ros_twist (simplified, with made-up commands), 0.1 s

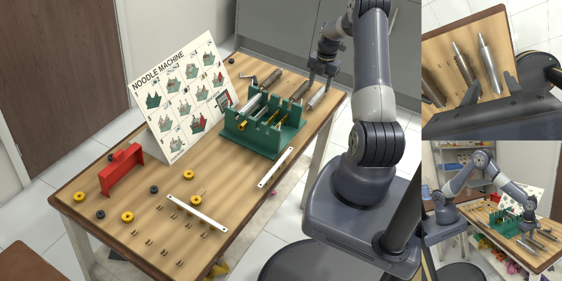R 331 -471 839, 0 0 -100, -99 11 0, 54. Base. Camera 46 876 1791, 35 -63 -69, -87 -50 1

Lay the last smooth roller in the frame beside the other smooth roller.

twist: {linear: {x: -0.001, y: 0.001, z: -0.043}, angular: {x: 0.00, y: 0.00, z: 0.00}}
gripper: {position: 0.054}
cmd_vel: {linear: {x: 0.000, y: 0.000}, angular: {z: 0.00}}
